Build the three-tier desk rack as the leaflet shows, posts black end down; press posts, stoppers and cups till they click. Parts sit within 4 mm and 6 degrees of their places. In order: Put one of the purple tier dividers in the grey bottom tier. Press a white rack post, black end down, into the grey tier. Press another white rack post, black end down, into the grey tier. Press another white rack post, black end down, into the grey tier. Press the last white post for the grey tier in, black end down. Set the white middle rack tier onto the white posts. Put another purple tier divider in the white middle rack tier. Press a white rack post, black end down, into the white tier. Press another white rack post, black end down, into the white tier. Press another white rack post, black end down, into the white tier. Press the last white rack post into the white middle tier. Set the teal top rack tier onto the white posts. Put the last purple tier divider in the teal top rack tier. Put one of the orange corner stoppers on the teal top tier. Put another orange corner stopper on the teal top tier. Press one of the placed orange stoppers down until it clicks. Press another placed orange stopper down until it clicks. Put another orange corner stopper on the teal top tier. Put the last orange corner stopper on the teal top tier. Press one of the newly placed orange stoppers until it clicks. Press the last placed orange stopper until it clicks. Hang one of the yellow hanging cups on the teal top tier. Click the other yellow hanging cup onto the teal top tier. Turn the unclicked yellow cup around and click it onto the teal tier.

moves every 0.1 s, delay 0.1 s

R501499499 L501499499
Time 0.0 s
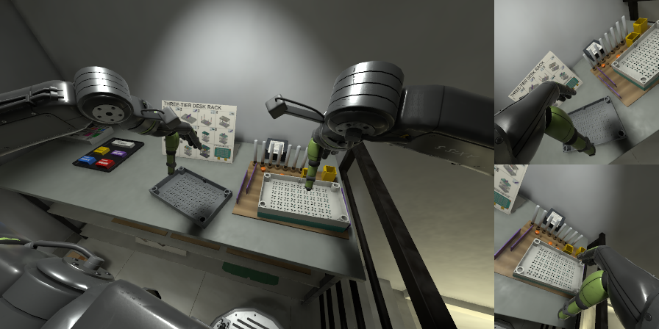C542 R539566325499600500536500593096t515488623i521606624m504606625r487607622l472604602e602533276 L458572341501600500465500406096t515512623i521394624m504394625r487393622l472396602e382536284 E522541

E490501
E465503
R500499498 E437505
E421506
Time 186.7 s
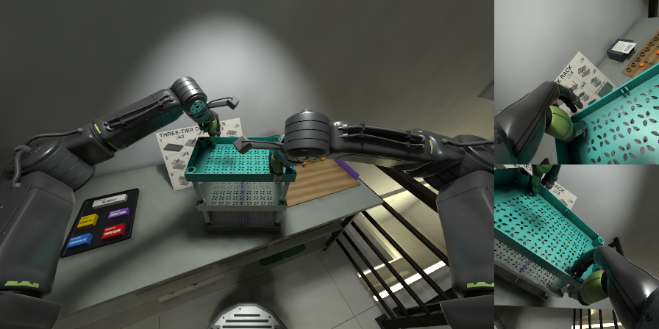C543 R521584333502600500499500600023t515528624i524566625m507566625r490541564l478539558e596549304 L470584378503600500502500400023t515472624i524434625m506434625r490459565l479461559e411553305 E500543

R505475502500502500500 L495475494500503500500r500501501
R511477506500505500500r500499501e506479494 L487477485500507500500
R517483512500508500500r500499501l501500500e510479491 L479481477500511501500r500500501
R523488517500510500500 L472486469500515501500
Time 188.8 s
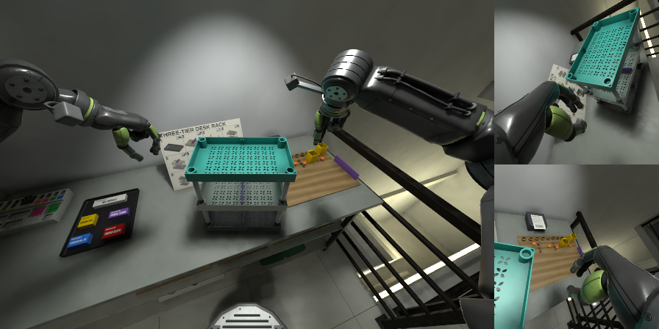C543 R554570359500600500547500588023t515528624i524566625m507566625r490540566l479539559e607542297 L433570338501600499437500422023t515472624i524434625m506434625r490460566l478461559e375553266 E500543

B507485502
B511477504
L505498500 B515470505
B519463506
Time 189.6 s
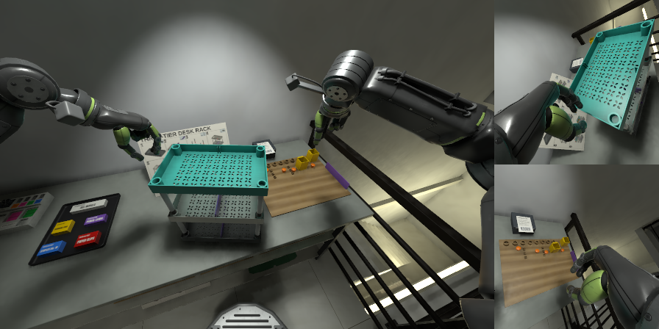C543 R555570359500600500547500588023t515528624i524566625m507566625r490540566l479539559e607542297 L433570338501600499437500422023t515472624i524434625m506434625r490460566l478461559e375553267 E500543

B531441509
B532439509
B532438510
B531438510
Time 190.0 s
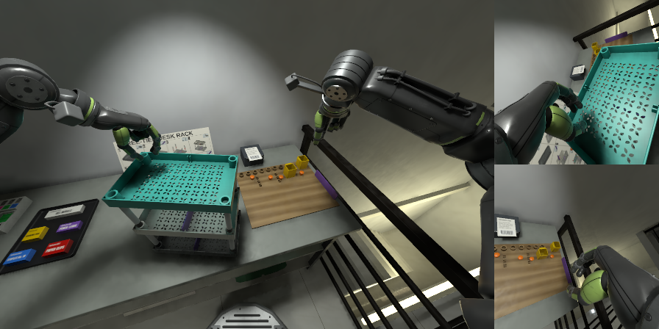C543 R554570359500600500547500588023t515528624i524566625m507566625r490540566l479539559e606542297 L433570338501600499437500422023t515472624i524434625m506434625r490460566l478461559e374553266 E500543

B531439509
B530442509
B528445509
B526449508
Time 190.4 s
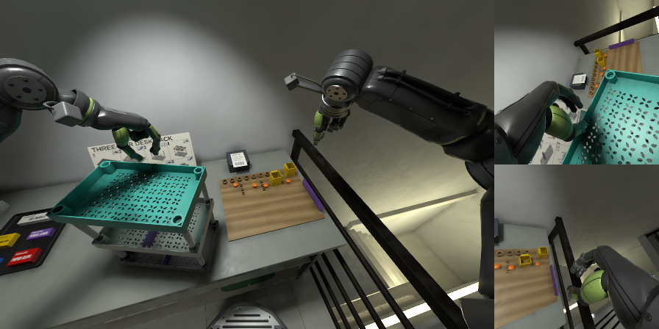C544 R554571358500600499547501588023t515528624i524566625m507566625r490540566l479539559e605542296 L433570338501600499437500422023t515472624i524434625m506434625r490460566l478461559e373553265 E500543

L498499497501500500500 B524454506
B521461506
B517467505
L495500497 B513474504
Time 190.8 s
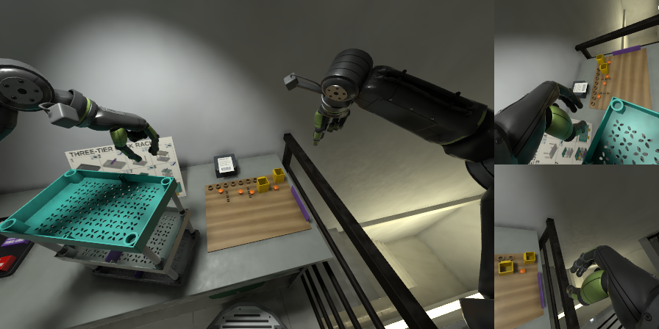C544 R553571357500600499547501588023t515528624i524566625m507566625r490540566l479539559e604542296 L432570337501600500437500422023t515472624i524434625m506434625r490460566l478461559e372553263 E500543

B509481503
B505489503
hold
hold
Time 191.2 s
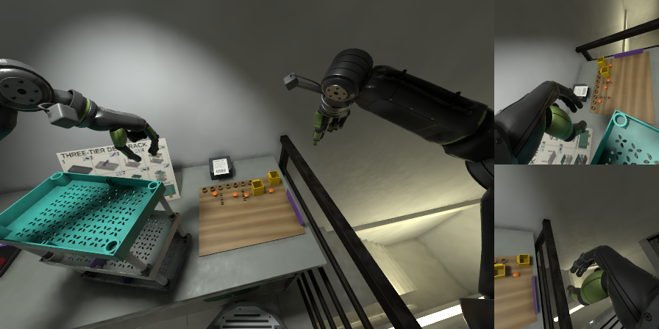C544 R553570358500600500547501588023t515528624i524566625m507566625r490540566l479539559e605542296 L432570337501600500437500422023t515472624i524434625m506434625r490460566l478461559e372553264 E500543

R498505498500502500500
R500515499500505500500
R501528499500510500500
R500539499500514500500
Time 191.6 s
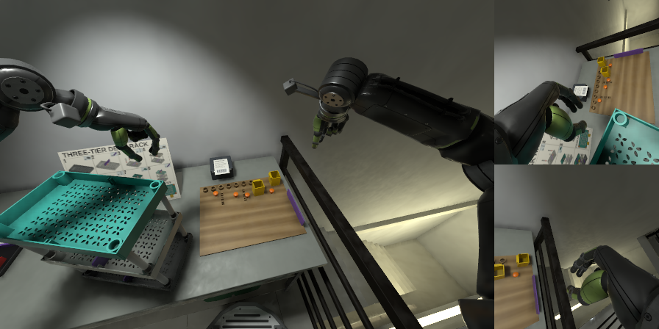C544 R554577358500600500554501584023t515528624i524566625m507566625r490540566l479539559e605545297 L433570337501600500437500422023t515472624i524434625m506434625r490460566l478461559e374553265 E500543

R498545499500516500500
R497548499501517500500e490521509
R498548497501517499500e489518509
R499547496500517499500e487515509
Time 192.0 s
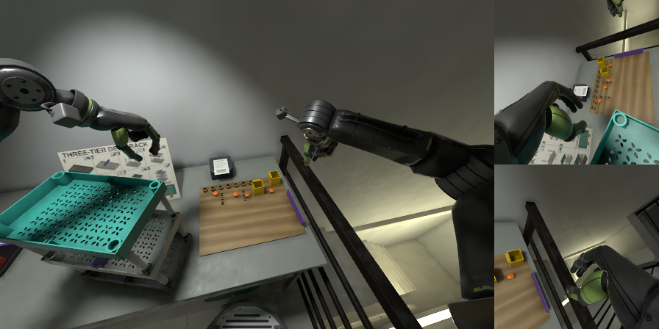C544 R554598358500600500573500568023t515528624i524566625m507566625r490540566l479539559e602554300 L433570337501600500437500422023t515472624i524434625m506434625r490460566l478461559e373553264 E500543

R500548497500517500500e486516509
R501549499501517500500e487521507
R501550499500518500500e484528507
R499549499500518500500e481529507
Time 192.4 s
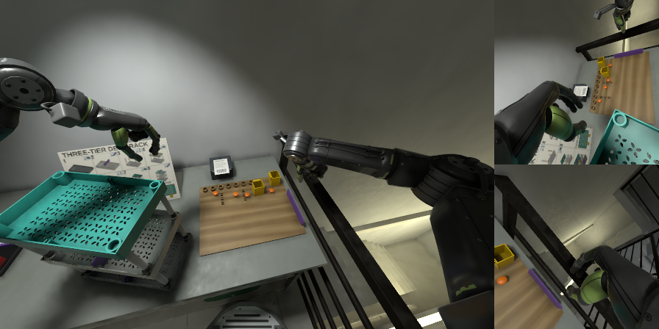C544 R555620358500600500589500547023t515528624i524566625m507566625r490540566l479539559e596563303 L433570337501600500437501422023t515472624i524434625m506434625r490460566l478461559e373553264 E500543

R498550498500517500500e480528506
R499548499501515500500e480526505
R500544500501512500500
R500538499500509500500
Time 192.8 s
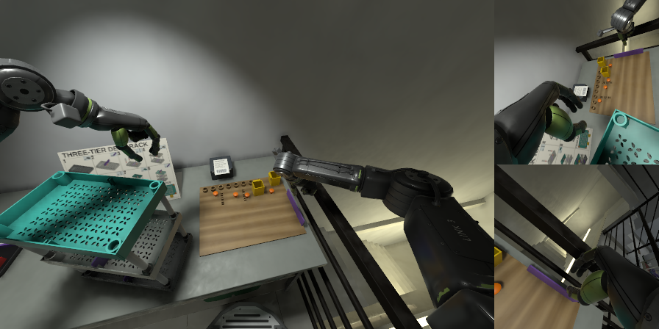C544 R555641358500600500597500525023t515528624i524566625m507566625r490540566l479539559e589574305 L433570337501600500437500422023t515472624i524434625m506434625r490460566l478461559e374553264 E500543

R499526499
R499515499
R499506499501500500500
hold
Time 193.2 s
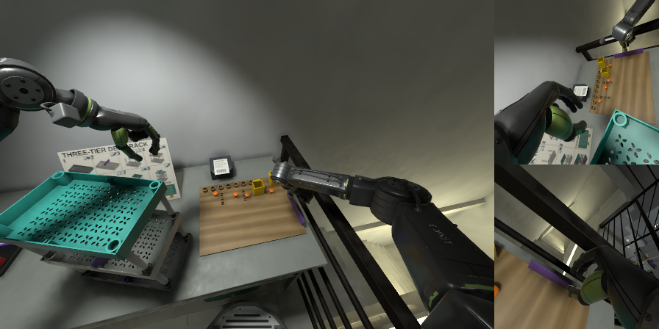C544 R555650358500600500598500521023t515528624i524566625m507566625r490540566l479539559e586579304 L433570337501600500437500422023t515472624i524434625m506434625r490460566l478461559e374553264 E500543

hold
hold
R500502499
R500507499
R500513499
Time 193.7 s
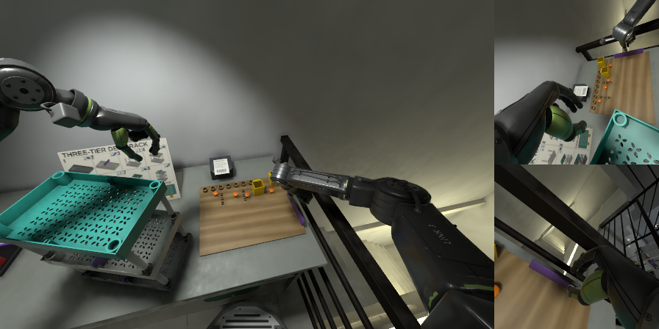C544 R555651358500600501598500521023t515528624i524566625m507566625r490540566l479539559e585580304 L433570337501600500437500422023t515472624i524434625m506434625r490460566l478461559e374553264 E500543

R500516501
R499517501
R500516499
R500511499
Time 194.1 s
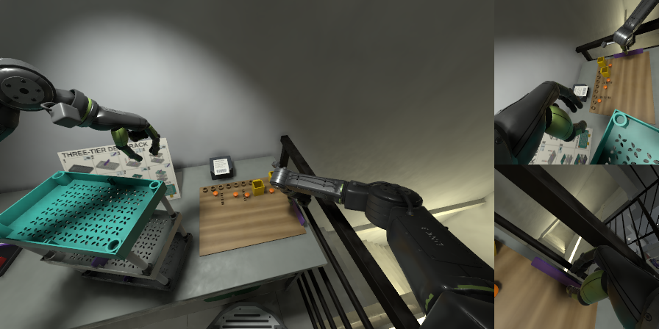C544 R555658358500600500598500521023t515528624i524566625m507566625r490540566l479539559e583584304 L433570337501600500437500422023t515472624i524434625m506434625r490460566l478461559e374553264 E500543

R499506499
R499502499
hold
hold
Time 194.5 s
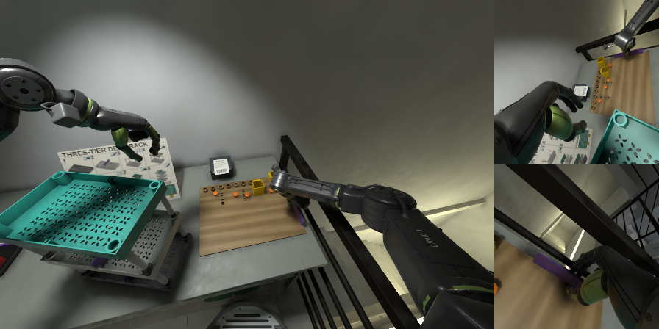C544 R555661358500600501598500521023t515528624i524566625m507566625r490540566l479539559e582585303 L433570337501600500437500422023t515472624i524434625m506434625r490460566l478461559e374553264 E500543

Rt500505500i500496500m500496500
hold
Rt500505500i500496500m500496500
Rt500505500i500495500m500496500
Rt500504500m500496500
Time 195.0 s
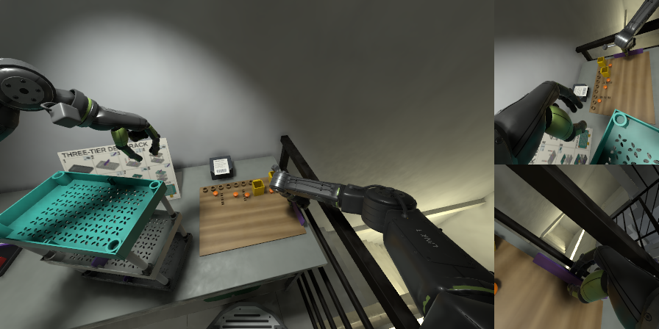C544 R555661358500600501598500521014t515533624i524562625m507562625r490540566l479539559e582585303 L433570337501600500437500422023t515472624i524434625m506434625r490460566l478461559e374553264 E500543

Rt500504500i500495500m500496500
Rt500505500i500495500m500496500
Ri500495500m500496500
Rt500505500i500495500m500496500
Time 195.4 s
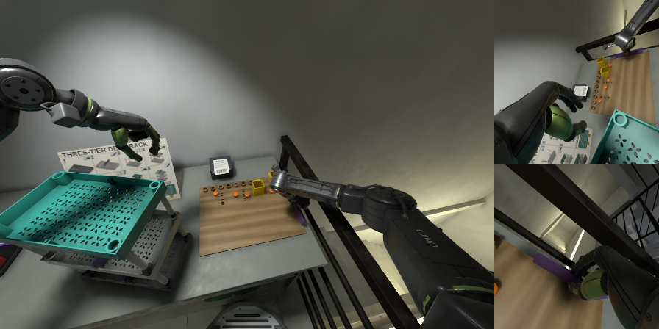C544 R555661358500600501598500521003t515538625i524556626m507557625r490540566l479539559e582585303 L433570337501600500437500422023t515472624i524434625m506434625r490460566l478461559e374553264 E500543

Rt500500499i500499500m500495501
Rt500502499i499498499m499500500
R499495499t501507498i499497499m499499499r500500499e498495503
R499489499t501513496i499495498m499498497r500500497l500500497
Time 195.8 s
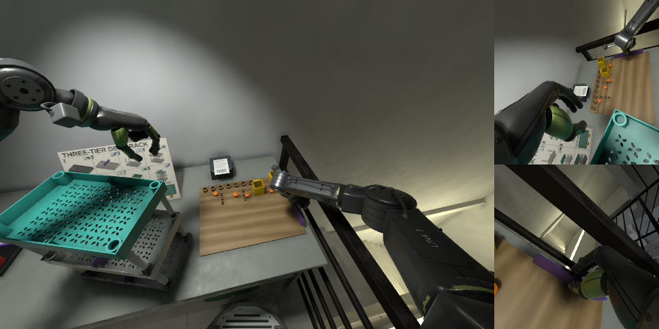C544 R555661358500600500598500521001t515538625i524554626m506554626r490540566l479539559e583584304 L433570337501600500437500422023t515472624i524434625m506434625r490460566l478461559e374553264 E500543

R499478499t501511497m500496498
R499469499r500500497
R497462500500497500500m500495498r500500497l501501498 L499499498
R494461499500494500500t501509497r500500497l501501498 L499498498
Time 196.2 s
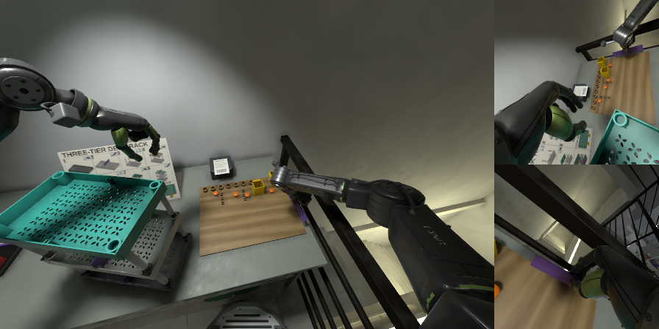C544 R555651358500600501598500522000t515540624i524554625m506555625r490540563l479539556e586578305 L433570337501600500437500422023t515472624i524434625m506434625r490460566l478461559e374553264 E500543

R491466497499489499500e506481503 L498497499
R489471497499485499500r500500497l500500498e506482502 L498496499
R487474497500482500500e507483501 L498496499
R486475498500482500500r500501497l500500498e505486501 L499496499
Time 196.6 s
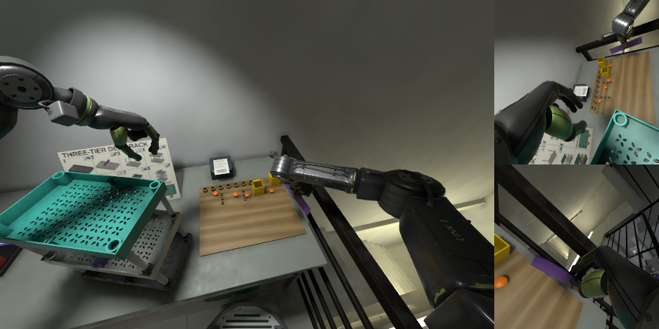C544 R551637358500600500592500540000t515540624i524554625m506555625r490540559l479540554e590570305 L433569337501600500437500422023t515472624i524434625m506434625r490460566l478461559e374553265 E500543

R485475498500481500500e504487501 L499496498
R485474497500481500500e505486500 L498496498
R485475496500481500500r499501499l500501499e504487500 L498496499
R485475497500481500500e506485499 L499496499
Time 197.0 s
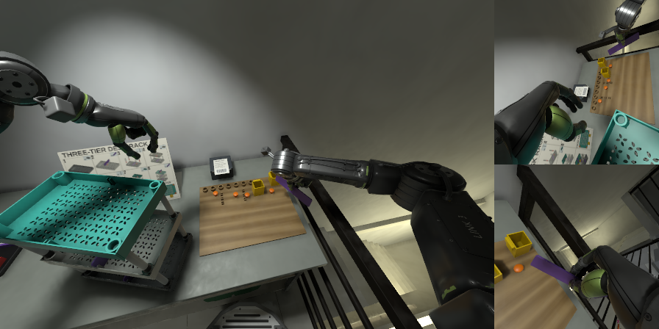C544 R545626357500600500577500564000t515540624i524554625m506555625r490541557l479540552e593564305 L432567337501600500437501422023t515472624i524434625m506434625r490460566l478461559e374552265 E500543

R486476496500482500500 L499497498
R487475496500482500500r500502499l500501499 L499497498
R486475497500481501500 L498496498
R487475498500481500500 L498496499
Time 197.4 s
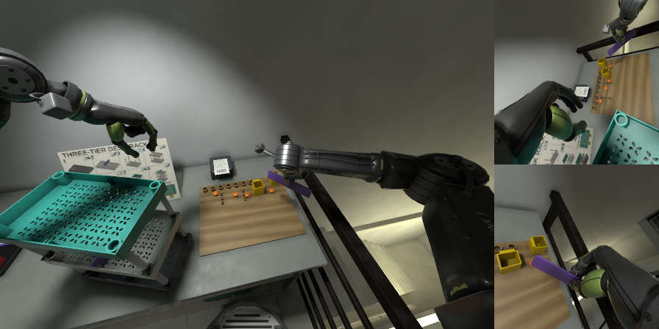C544 R539616356500600500556500583000t515540624i524554625m506555625r490542556l478542551e596558304 L432566337501600500437500422023t515472624i524434625m506434625r490460566l478461559e374552265 E500543

R487475498500482500500 L499496499
R486475497500482500500 L499496499
R486475496500481500500 L499496499
R486475497500481500500e504485497 L499496498
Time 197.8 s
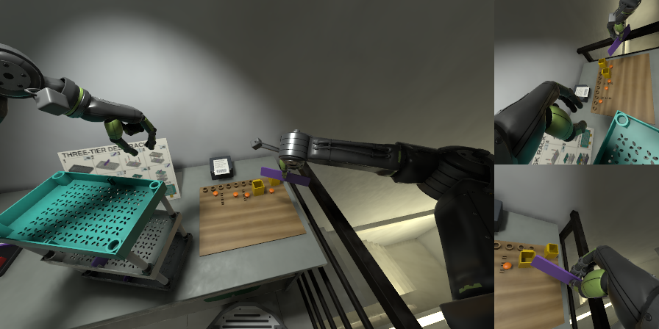C544 R533605355500600500530500595000t515540624i524554625m506555625r490543556l478542551e598553303 L432565337501600500437500422023t515472624i524434625m506434625r490460566l478461559e374552266 E500543

R486475497499481501500e504487497 L499496498
R486475498500481501500e504490497 L498496498
R487476498500482500500 L498496499
R487479497500482500500 L498498499
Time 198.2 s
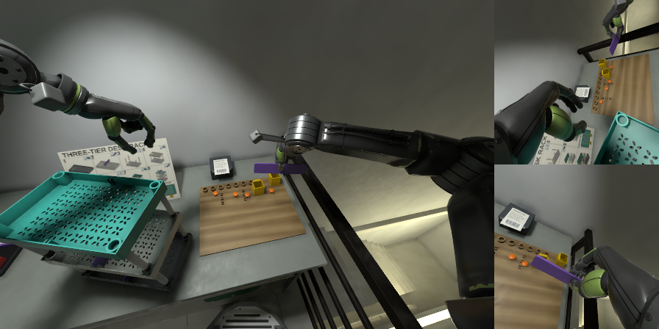C544 R527595354499600500501500600000t515540624i524554625m506555625r490543556l478542551e600548301 L432563337501600500437501422023t515472624i524434625m506434625r490460566l478461559e374551266 E500543

R485481498500481500500 L499497499
R485485497500481500500
R485486497500481500500 L499498498
R485487498500482500500 L499498498
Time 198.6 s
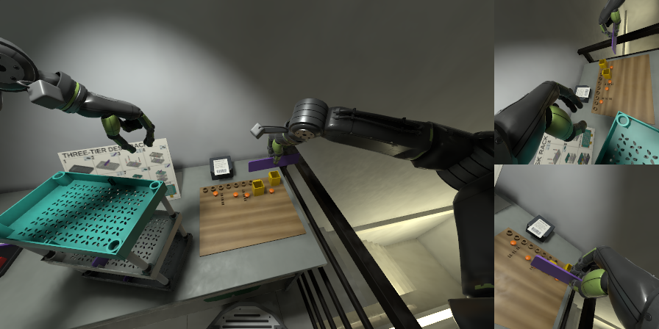C544 R521588353500600499473501596000t515540624i524554625m506555625r490543556l478542551e600546301 L432562337501600500437500422023t515472624i524434625m506434625r490460566l478461559e375551267 E500543

R485489497500482501500 L499497499
R485490497500481501500
R486490497500481500500 L498498499
R485489497500481500500 L498498499
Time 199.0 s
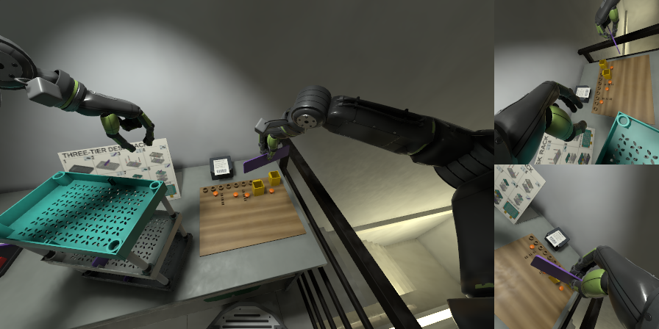C544 R515583353500600499447500585000t515540624i524554625m506555625r490543556l478542551e598546302 L432562337501600500437500422023t515472624i524434625m506434625r490460566l478461559e375551267 E500543

R485489496500481500500 L498497499
R486488497500482500500m500494497
R487489497500482500500e489498506 L499498499
R486489496500481501500e489499506 L499498499
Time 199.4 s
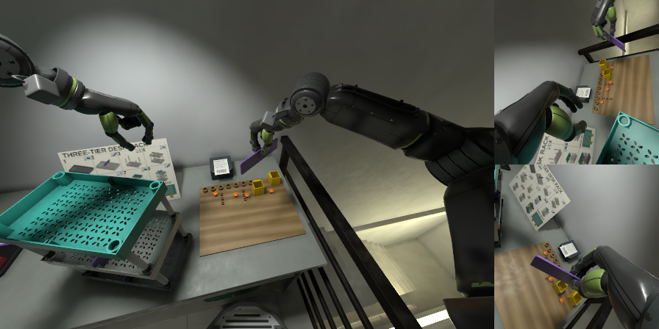C544 R509578352500600499426501567000t515540624i524554625m507555625r490543556l478542551e595545304 L432561337501600500437500422023t515472624i524434625m506434625r490460566l478461559e375551267 E500543

R486489496500481501500 L499498499
R486489497500481500500 L499498499
R486489497500481500500 L499498499
R486489497500482500500
